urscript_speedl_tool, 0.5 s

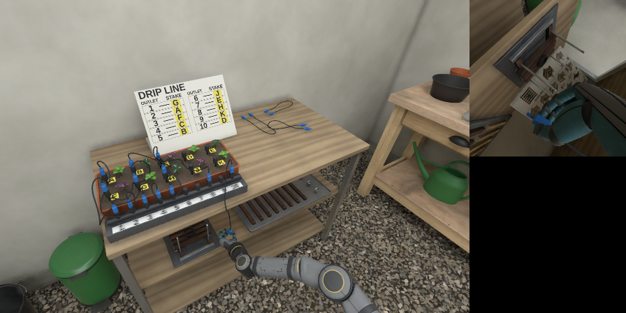R -17 929 629, 22 31 93, -97 11 19, 8, tips 13 28 104, 19 49 105, 3 49 105. Base. Camera 1544, 0 63 78, 100 0 0

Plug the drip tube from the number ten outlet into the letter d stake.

speedl(in_tool([-0.045, -0.059, -0.089, -0.29, 0.00, -0.05]), a=5)
rq_move(255)
set_thumb([0.000, 0.000, 0.000])
set_index([0.000, 0.000, 0.000])
set_middle([0.000, 0.000, 0.000])
set_base([0.000, 0.000, 0.000])
